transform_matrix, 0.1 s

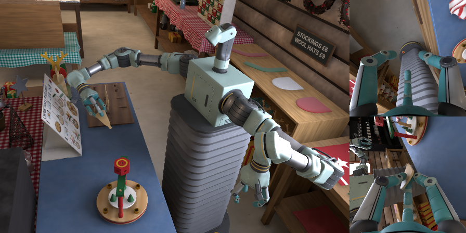R 501 -240 223, -28 84 -46, -23 -52 -82, 0, tips 0 -11 146, 6 4 145, -5 4 145. L 223 494 310, 1 -1 -100, 99 -11 1, 55, tips 0 36 147, 31 -18 147, -30 -18 147. Base. Camera 798 874 1066, -44 -68 -59, -87 48 10
right matrix: 0.932 -0.233 -0.280 0.501 0.122 -0.524 0.843 -0.240 -0.343 -0.819 -0.459 0.223; gripper: 0.000; thumb: 0.000 -0.011 0.146; index: 0.006 0.004 0.145; middle: -0.005 0.004 0.145
left matrix: 0.112 0.994 0.012 0.223 0.994 -0.112 -0.010 0.494 -0.009 0.013 -1.000 0.310; gripper: 0.055; thumb: 0.000 0.036 0.147; index: 0.031 -0.018 0.147; middle: -0.030 -0.018 0.147
base: 0.000 0.000 0.000

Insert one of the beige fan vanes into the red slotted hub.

right matrix: 0.974 -0.025 -0.224 0.515 0.203 -0.336 0.920 -0.168 -0.098 -0.942 -0.322 0.227; gripper: 0.006; thumb: 0.000 0.005 0.137; index: -0.012 -0.007 0.132; middle: 0.012 -0.008 0.132
left matrix: 0.111 0.994 0.012 0.223 0.994 -0.111 -0.010 0.494 -0.009 0.013 -1.000 0.310; gripper: 0.054; thumb: 0.000 0.036 0.146; index: 0.030 -0.018 0.146; middle: -0.030 -0.017 0.146
